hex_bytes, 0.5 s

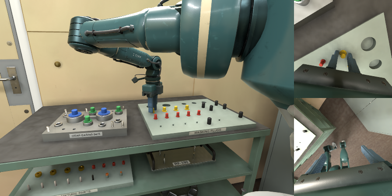R 583 44 437, 0 100 0, 94 0 -35, 110. L 24 256 678, 0 100 0, 50 0 87, 28. Base. Camera 292, 0 29 96, 100 1 0

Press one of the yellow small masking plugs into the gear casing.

8008008008008008000007FF804825800800800FED800800800
